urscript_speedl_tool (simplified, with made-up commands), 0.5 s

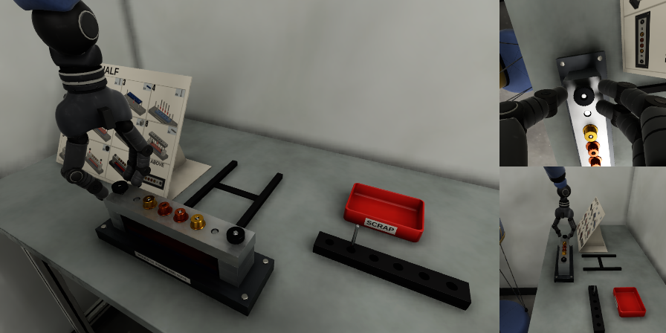R -252 307 431, 0 100 0, 65 0 76, 38, tips 0 -31 177, 15 29 178, -15 29 178. Base. Camera 435, 0 54 84, 100 1 0

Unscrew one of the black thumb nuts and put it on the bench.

speedl(in_tool([-0.003, 0.000, 0.000, 0.00, 0.00, 0.00]), a=5)
rq_move(190)
set_thumb([0.000, 0.000, 0.000])
set_index([0.000, 0.000, 0.000])
set_middle([0.000, -0.003, 0.000])
set_base([0.000, 0.000, 0.000])
